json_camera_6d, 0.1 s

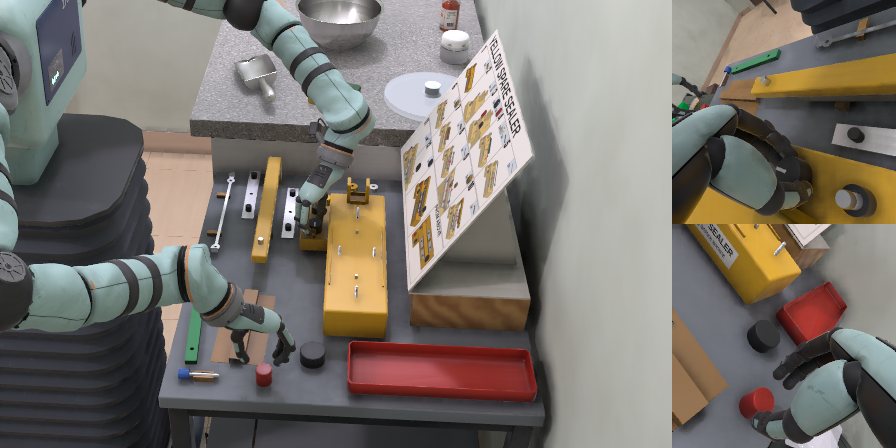R -110 194 1268, -4 80 60, 99 -5 13, 33, tips 13 17 104, 18 62 105, 4 62 105. L -40 -1 1541, 3 78 62, 59 -52 62, 20, tips 13 -22 104, 18 -54 105, 3 -56 104. Base. Camera 1769, 4 -80 -60
{"right": {"position": [-0.110, 0.194, 1.268], "rotation": [-0.139, -0.596, 0.791, 0.990, -0.053, 0.135], "gripper": 0.033, "thumb": [0.013, 0.017, 0.104], "index": [0.018, 0.062, 0.105], "middle": [0.004, 0.062, 0.105]}, "left": {"position": [-0.040, -0.001, 1.541], "rotation": [-0.810, -0.350, 0.471, 0.586, -0.516, 0.624], "gripper": 0.020, "thumb": [0.013, -0.022, 0.104], "index": [0.018, -0.054, 0.105], "middle": [0.003, -0.056, 0.104]}, "base": [0.000, 0.000, 0.000]}

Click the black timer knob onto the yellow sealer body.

{"right": {"position": [-0.109, 0.194, 1.268], "rotation": [-0.139, -0.596, 0.791, 0.989, -0.052, 0.135], "gripper": 0.033, "thumb": [0.013, 0.017, 0.104], "index": [0.018, 0.062, 0.105], "middle": [0.003, 0.062, 0.105]}, "left": {"position": [-0.039, 0.001, 1.542], "rotation": [-0.809, -0.350, 0.471, 0.587, -0.518, 0.623], "gripper": 0.005, "thumb": [0.012, -0.033, 0.101], "index": [0.017, -0.049, 0.104], "middle": [0.003, -0.052, 0.104]}, "base": [0.000, 0.000, 0.000]}
